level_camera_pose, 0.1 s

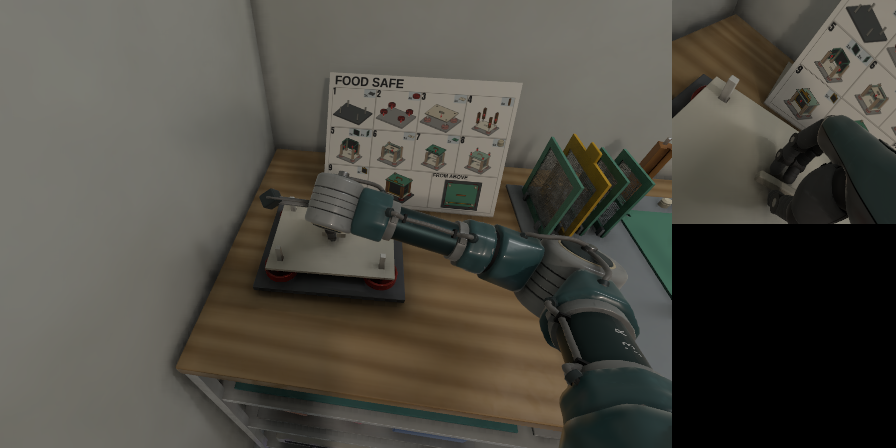R -6 494 442, -2 100 6, 14 -6 99, 13, tips 14 33 124, 24 61 125, 5 61 125, -10 42 57, -22 41 51. Base. Head -7 47. Camera 561, 0 73 68, 100 0 0
R498623360498600506514494599013t500500500i500500500m500500500r500500500l500500500 B500500500 E500500

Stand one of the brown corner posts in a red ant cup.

R498623361498600506514494599028t501493501i500508500m501508500r500498505l501499503
